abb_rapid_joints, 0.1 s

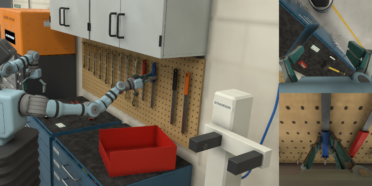R joints 66 37 47 -34 -24 44, 623 -658 419, 69 -70 18, 71 70 0, 23. L joints 105 -14 3 4 -107 14, 537 85 281, 0 0 -100, 0 100 0, 120. Torso joints 503. Camera -1278 -937 857, 95 18 -27, 19 -98 5
T_ROB_R: MoveAbsJ [66.0,36.6,46.9,-34.4,-23.7,44.4], vmax, fine, tool0;
T_ROB_R: g_MoveTo 23.0;
T_ROB_L: MoveAbsJ [105.1,-13.8,2.5,3.7,-107.3,14.4], vmax, fine, tool0;
T_ROB_L: g_MoveTo 120.0;
Set_torso [502.8];

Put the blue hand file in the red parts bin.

T_ROB_R: MoveAbsJ [65.3,36.8,49.3,-32.2,-25.3,42.4], vmax, fine, tool0;
T_ROB_R: g_MoveTo 0.2;
T_ROB_L: MoveAbsJ [105.5,-13.7,1.7,3.8,-106.8,14.4], vmax, fine, tool0;
